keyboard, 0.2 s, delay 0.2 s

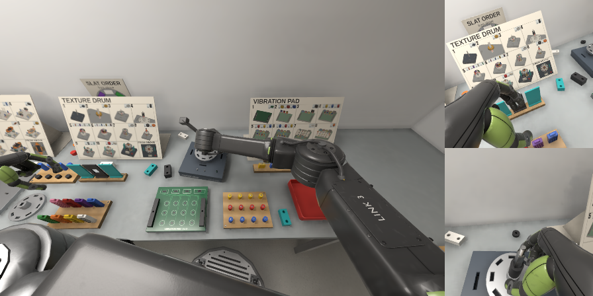R -74 497 461, -36 90 24, 54 -1 84, 28, tips 15 17 124, 15 76 125, 6 43 74, -10 40 66, -21 39 59. L -533 404 233, 38 93 0, 1 0 -100, 44, tips 15 -17 124, 24 -76 125, 6 -76 125, -10 -40 66, -21 -39 60. Base. Camera 608, 0 75 66, 100 0 0

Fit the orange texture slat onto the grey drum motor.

R> d8 r5 s5
